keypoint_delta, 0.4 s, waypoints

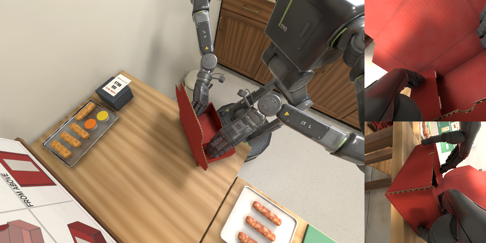R 38 648 398, -55 78 -30, 25 -19 -95, 6, tips 16 38 123, 21 58 124, 5 60 124, -13 63 120, -28 65 109. L 144 617 236, -20 96 -20, 86 27 42, 96, tips 15 12 123, 21 -106 124, 4 -106 126, -12 -107 121, -28 -105 102. Base. Camera 1539, -1 88 48, 100 1 0

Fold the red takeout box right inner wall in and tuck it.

R501501496498497500496501511t503521492i499489497m500492496r500496499l500494499 L499506498500497502512508507t500500501i500500500m499510501r500500500l500500500 B500500500
